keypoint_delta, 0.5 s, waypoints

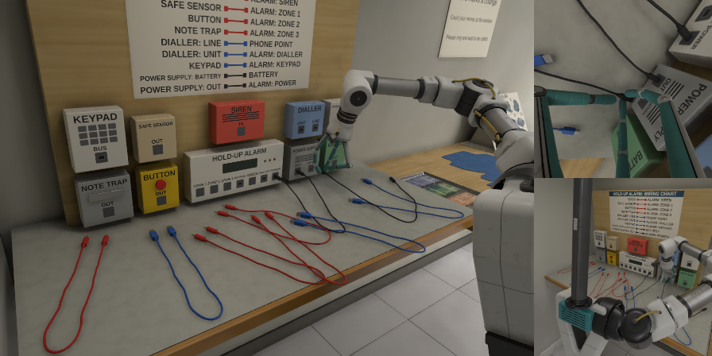R 210 437 1133, -19 94 28, -52 -34 78, 15, tips 0 -19 167, 10 5 201, -10 5 201. Base. Camera 495, 2 39 92, 100 -5 0

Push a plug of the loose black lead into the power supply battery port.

R497507504492496513507505490t500500500i488498496m512497496 B500500500
